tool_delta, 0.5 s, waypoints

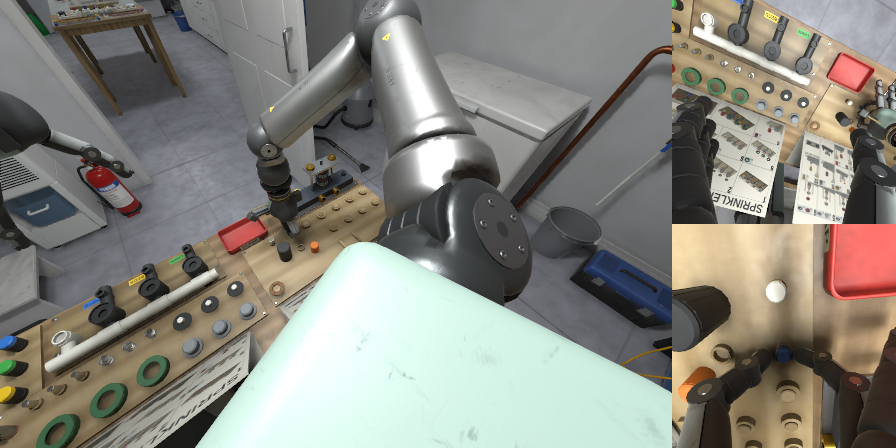R -142 598 446, 0 100 0, -61 0 80, 20, tips 0 -21 144, 23 98 133, 0 17 146, -23 101 130. L -387 258 250, 0 100 0, 54 0 84, 126, tips 0 76 145, 23 -74 147, 0 -74 147, -23 -74 147. Camera 621, 0 79 62, 100 0 0

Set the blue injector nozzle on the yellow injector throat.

R501500502500500500499t500502501i500505497m500500501r500500499 L500500501500500500500
